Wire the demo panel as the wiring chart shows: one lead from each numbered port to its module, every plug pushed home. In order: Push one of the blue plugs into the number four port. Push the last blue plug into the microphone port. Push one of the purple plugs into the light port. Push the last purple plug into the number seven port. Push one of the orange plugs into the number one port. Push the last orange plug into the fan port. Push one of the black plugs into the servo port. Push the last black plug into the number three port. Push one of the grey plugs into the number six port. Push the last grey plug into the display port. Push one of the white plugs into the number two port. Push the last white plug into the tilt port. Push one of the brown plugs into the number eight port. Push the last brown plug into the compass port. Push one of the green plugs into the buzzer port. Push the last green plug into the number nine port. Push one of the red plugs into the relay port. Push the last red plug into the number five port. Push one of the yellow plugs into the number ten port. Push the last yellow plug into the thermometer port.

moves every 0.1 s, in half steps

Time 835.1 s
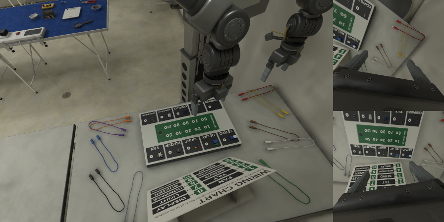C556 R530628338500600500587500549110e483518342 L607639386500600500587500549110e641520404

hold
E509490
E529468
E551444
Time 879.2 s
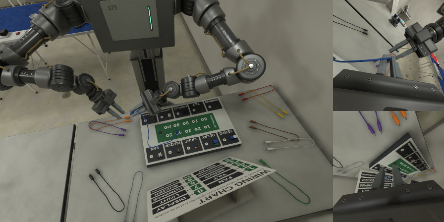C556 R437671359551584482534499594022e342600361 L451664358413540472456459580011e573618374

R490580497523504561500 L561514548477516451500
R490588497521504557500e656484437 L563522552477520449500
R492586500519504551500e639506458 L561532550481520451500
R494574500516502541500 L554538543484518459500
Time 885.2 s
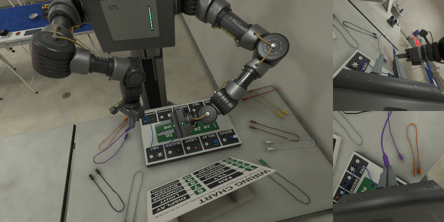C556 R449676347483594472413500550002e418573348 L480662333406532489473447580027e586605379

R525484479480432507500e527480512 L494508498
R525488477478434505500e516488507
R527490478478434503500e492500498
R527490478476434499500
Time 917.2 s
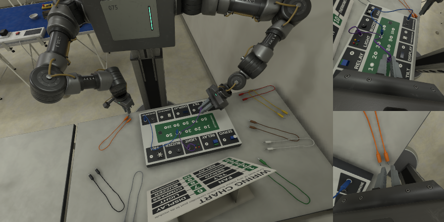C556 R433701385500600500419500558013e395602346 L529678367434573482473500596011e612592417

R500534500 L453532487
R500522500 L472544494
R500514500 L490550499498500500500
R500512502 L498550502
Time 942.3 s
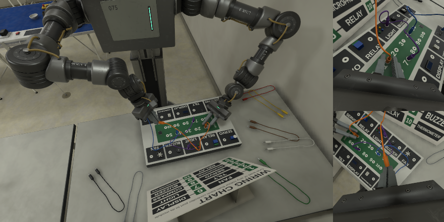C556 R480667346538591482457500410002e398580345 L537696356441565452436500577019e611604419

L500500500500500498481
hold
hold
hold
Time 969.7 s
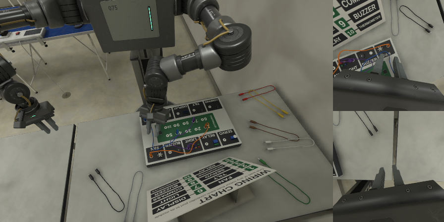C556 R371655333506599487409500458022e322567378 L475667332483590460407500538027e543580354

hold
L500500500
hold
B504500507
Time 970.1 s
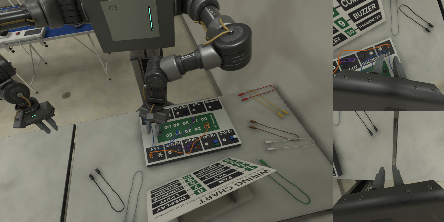C556 R371655333506599487409500458022e322567378 L475667332484590460407500538027e543580354

B511500522
R504502496 B519501539
L506504495 B525501554
R509502491 B529502561
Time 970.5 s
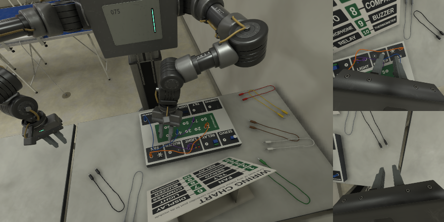C556 R390655314508599487415500447022e333567357 L493667326489590458403500526027e554580357

L506502499 B530502564
B529502560
B524501549
B517501534
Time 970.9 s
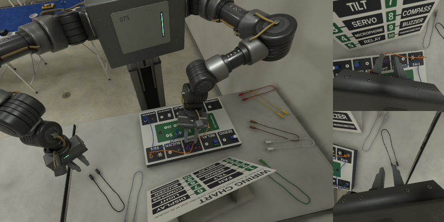C556 R418655293509599489425500434022e355567324 L517667323496590457400499509027e573580364

R494498504 L495498502 B509500518
L495496502
R492498505 L493496502
hold
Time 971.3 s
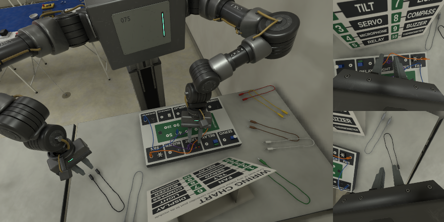C556 R419655292510599489426500432022e359567319 L519667323497590457400500507027e576580365

R500500500
hold
hold
hold
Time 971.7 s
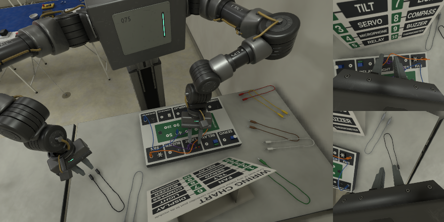C556 R420655291510599489426500432022e359567319 L519667322497590457400500507027e576580365

hold
R490508509502500501500
R480520518503498503500
R467540530504496506500
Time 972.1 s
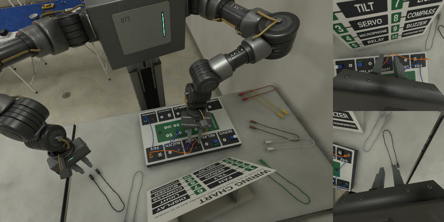C556 R417658294508599491427500432022e358568320 L519667322497590457400500507027e576580365

R457556539506494507500
R450578545508494507500
R447596548510496508500
R454604542508496507500e490550503
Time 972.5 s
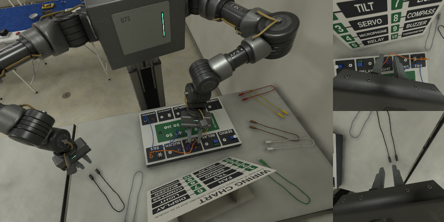C556 R407675303503600497430500429022e353577321 L519667323497590457400500507027e576580365

R460606536507496505500
R469594529505496504500e492558505 Le500500500
R474576522e491552507
R483554517e493534506
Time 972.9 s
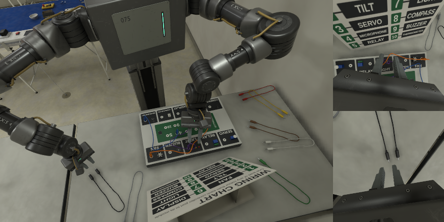C556 R400694309500600500431500427022e352588322 L519667322497590457400500507027e576580365

R490532509500500500500e497518503
R497512503e499510502
hold
hold
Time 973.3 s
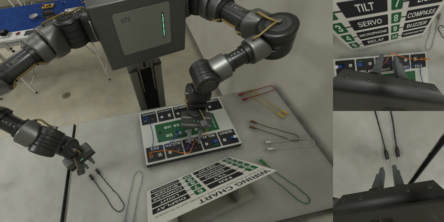C556 R400696310500600500431500427022e352591322 L519667322497590457400500507027e576580365

hold
hold
R502512501
R502528501
R500542500
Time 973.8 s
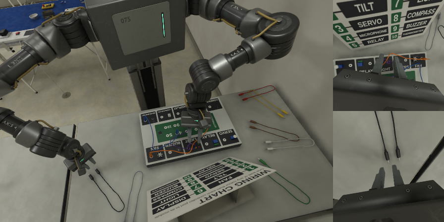C556 R400699310500600500431500427022e352593322 L519667323497590457400500507027e576580365

R500546500
R500540500
R500530500
R500518500
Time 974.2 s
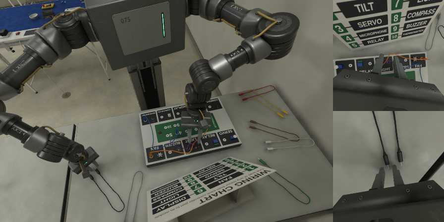C556 R400708309500600500431500427022e355598321 L519667322497590457400500507027e576580365

R500510500
hold
hold
R500500500499500502478
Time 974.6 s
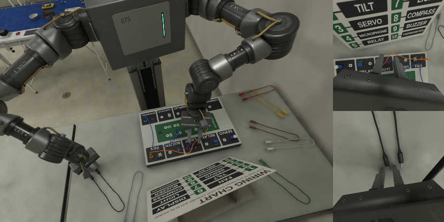C556 R400709309500600500431500427022e355598321 L519667322497590457400500507027e576580365

hold
R502498501500500500500
hold
R500500500
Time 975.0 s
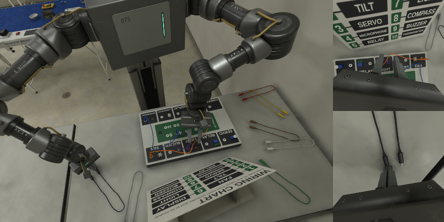C556 R400709309500600500431500427002e355598321 L519667322497590457400500507027e576580365

hold
hold
hold
R500492500 L499488502495504502500
R502480501 L493474502487510506500
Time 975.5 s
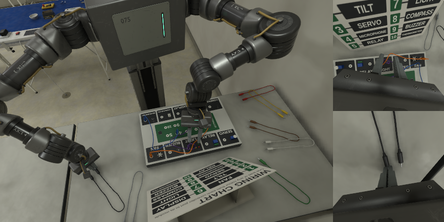C556 R400708309500600500431500427002e355598321 L519665322495589455400499509027e577580366

R511462500497496497500 L476462501478516513500
R521446502494492493500 L452456501470522521500
R534426500488484487500 L420454501467528530500
R549412500486480482500e469458520 L395458500468532537500e540572530
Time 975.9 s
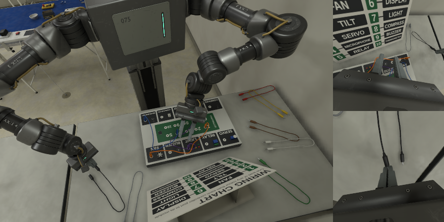C556 R405695309507600494437500422002e351593323 L506657323472575441405486528027e585584371

R560408500482474476500e465460523 L376466494473534543500e526594527
R572410498480472469500 L362476489476534544500
R578422498480470462500 L358490483482536547500
R582438498480468458500 L361498478488536547500
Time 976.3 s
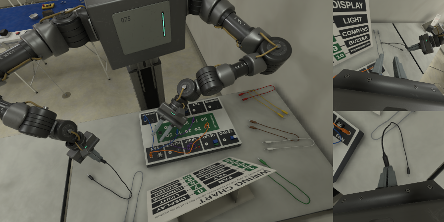C556 R420678309532593484455500411002e343587329 L478653320437553443423465552027e585605374

R588456500480468452500 L375512475492532542500
R589468498480468447500 L392524475496528537500
R582476498483472450500 L417534476499524530500e443564493
R568482496487476456500 L445538481500518522500e451546494
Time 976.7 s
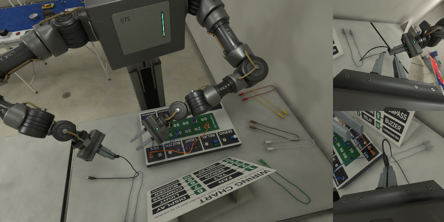C556 R438671309564575483475500403002e338591334 L458658315417534456444450566027e573622372

R550488498492482467500 L471536487499510513500e467532498
R532492500496488477500 L487528490500504506500
R516496502498494489500 L497516497
hold
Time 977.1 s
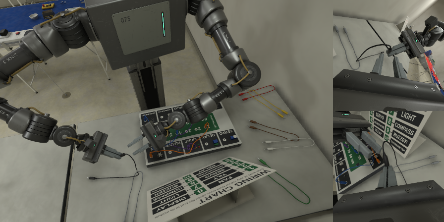C556 R444670309575564487483500402002e338595334 L455663313414531458448448568027e568627372

R502500501 L499500502
hold
hold
hold
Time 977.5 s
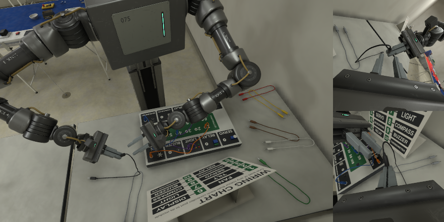C556 R444670309575564487483500402002e338595334 L455663313415531458448448568027e568627372

hold
hold
R500500500
hold
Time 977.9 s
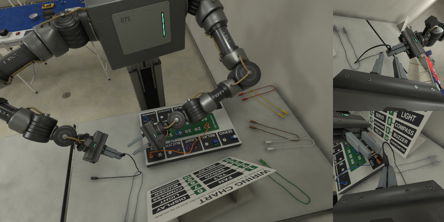C556 R444670309575565487482500402002e338595334 L455663313415531458448448568027e568627372

hold
hold
L498500499
L493500495
L485502490
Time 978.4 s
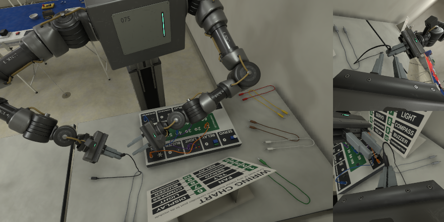C556 R444670309575565487482500402002e338595334 L454663313415531458448448568027e567627372

L473502481
L464502475
L467502479
L478502485
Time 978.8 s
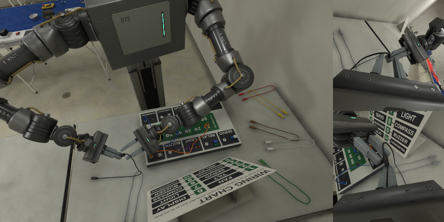C556 R444670309575565487482500402002e338595334 L448663308414531459448448568027e560628369

hold
L498500499
hold
L500500500500500500473
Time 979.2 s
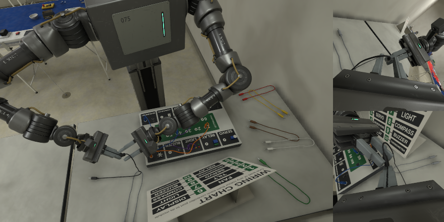C556 R444670309575565487483500402002e338595334 L447664307415531458448448568027e559628368

hold
hold
hold
hold
hold
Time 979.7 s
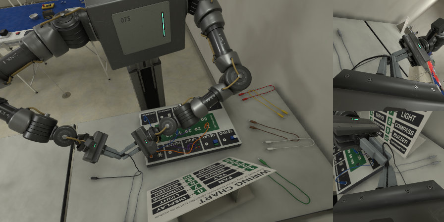C556 R444670309575564487483500402002e338595334 L447664307414531458448448568011e559628368

hold
hold
R500500500500500500520
hold
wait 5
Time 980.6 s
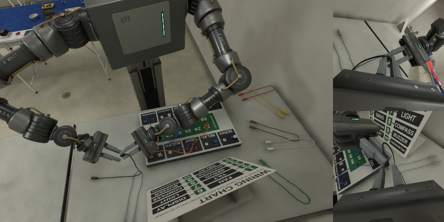C556 R444670309575564487482500402022e338595334 L447664307414531458448448568011e559628368

hold
R497496501
R492492503
R478488502500500504500
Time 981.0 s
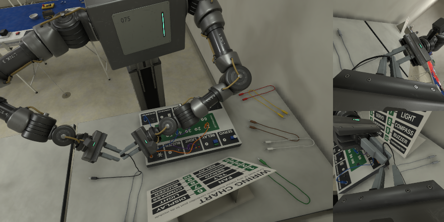C556 R443669309575565487483500402022e338594335 L447664307414531458448448568011e559628368

R458488499501498513500
R435496492505496526500
R416508484507496542500e496464500
R400526476509494555500e514464482
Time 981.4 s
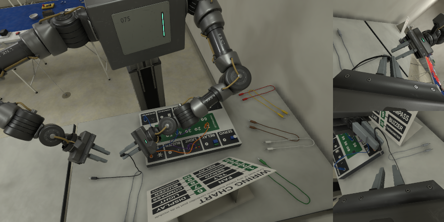C556 R428669307559580491485500401022e335589338 L446664307415531458448448568011e559628368

R391550471509492566500e536470456
R390572468509492570500
R396584468507492565500
R410586473506494556500
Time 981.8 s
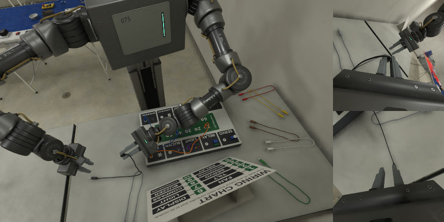C556 R406684300519598498491500400022e344586328 L447664307415531458448448567011e559628368

R424582479504496545500
R449564487502496529500
R471544493501498515500
R484524496
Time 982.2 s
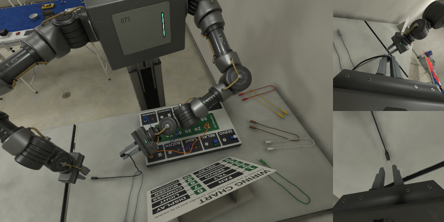C556 R396696298501600500492500400022e352590322 L447664307415531458448448568011e559628368

R494510500499500504500
hold
hold
hold
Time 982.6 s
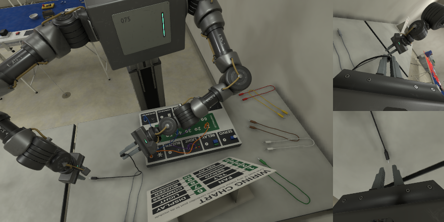C556 R396697298500600500492500400022e353591322 L447664307414531458448448568011e559628368

R501512498500498500500
R501526498500496500500
R499540497500496500500
R499546497500496500500
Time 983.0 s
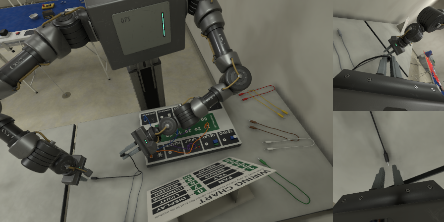C556 R396703297500600500495500400022e354593321 L447664307415531458448448568011e559628368

R501540498
R500530500
R500518500
R502510501
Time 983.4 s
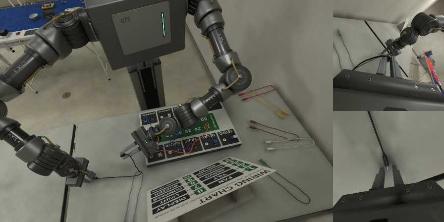C556 R396709297500600500495500400022e357597320 L447664307415531458448448568011e559628368

hold
hold
R499500502500500500478
hold
hold
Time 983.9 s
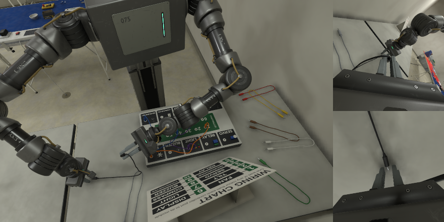C556 R396709297500600500496500400013e357598320 L447664307415531458448448568011e559628368

hold
hold
hold
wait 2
R500492500e501490498 L513500505501500498500
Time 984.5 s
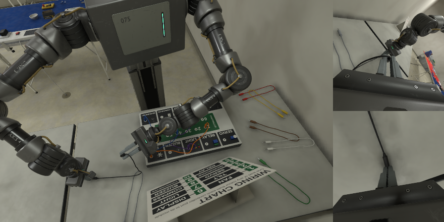C556 R396709297500600500495500400002e357598320 L447664307415531458448448568011e559628368

R504480500501500498500 L532500510500500496500
R519466505500502496500 L557500520497498490500
R536452512500502494500 L580502527494498487500
R559440519500504489500 L602502535494498483500
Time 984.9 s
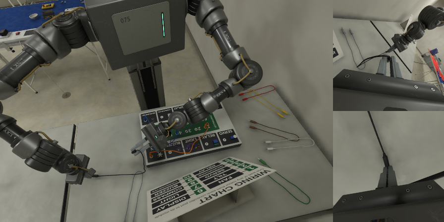C556 R401701299504600500494500400002e355594320 L460664312418537456443454568011e569625371

R581432523500506483500 L616502539495496481500
R598430530499506480500 L621502541493496480500e595456548
R607430533498508478500 L621504541495498481500
R615432534499508476500e518476486 L622504539495498479500
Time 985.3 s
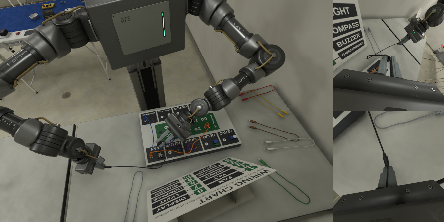C556 R422686305518598498489500401002e356589319 L485665320425546452436465568011e589617381

R617436535499508474500 L624504540495498479500
R619446536498506473500 L621504541497500480500
R621456536496506471500 L621506541497500480500
R625468538495508468500 L623508542497500480500
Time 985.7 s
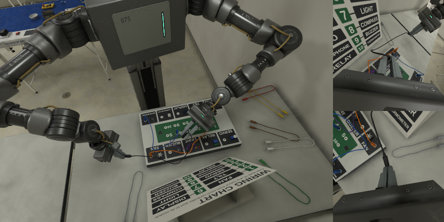C556 R447676312537593494484500401002e363588315 L511666329433555450430478568011e605608396

R628478539493508467500e552526477 L624508540497500480500e556456577
R631484538494508466500e560538478 L622510539500500478500
R633486539494508466500e566546479 L624510540500500478500
R631486538492508465500e570556484 L621510541501500481500
